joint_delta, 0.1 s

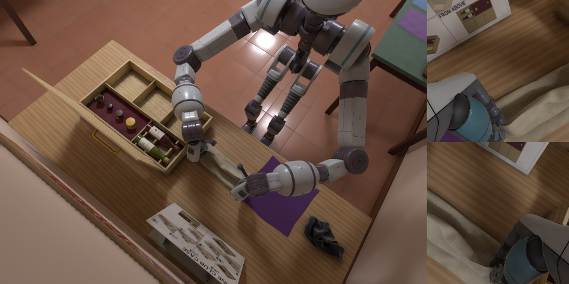R joints 78 31 -56 89 64 -99 47, 704 -99 890, -61 7 -79, 79 5 -61, 0, tips 21 45 154, 30 63 155, 5 59 154. L joints 83 37 -62 85 72 -92 41, 724 152 891, -62 -10 -78, -79 10 61, 0, tips 20 -46 154, 29 -63 155, 6 -57 153. Torso joints 480. Base. Camera 1156 166 2197, -36 -18 -91, -59 80 8

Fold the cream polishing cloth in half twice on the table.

R491506501516500500508500t502516495i499489496m500497498 L492506500515499502508500t502485496i500511496m500500500 B500500500
